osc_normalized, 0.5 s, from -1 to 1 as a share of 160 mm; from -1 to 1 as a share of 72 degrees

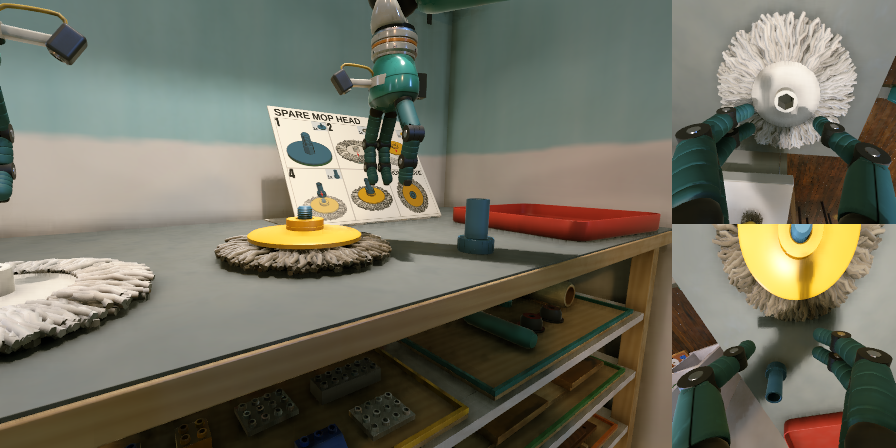R 498 -366 110, -1 0 -100, 95 -32 -1, 64, tips 0 -41 145, 12 40 146, -12 40 147. L 526 46 100, 2 2 -100, -100 0 -2, 64, tips 0 41 145, 12 -40 147, -12 -40 146. Base. Camera 165 -51 105, 82 -55 -14, -56 -83 0

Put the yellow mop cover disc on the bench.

[0.240, 0.407, -0.011, 0.000, 0.000, 0.000, -0.02, 0.000, 0.000, 0.000, 0.000, 0.000, 0.000, 0.000, 0.000, 0.000, 0.000, 0.000, 0.000, 0.000, 0.000, 0.000, -0.03, 0.000, 0.000, 0.000, 0.000, 0.000, 0.000, 0.000, 0.000, 0.000, 0.000, 0.000, 0.000]
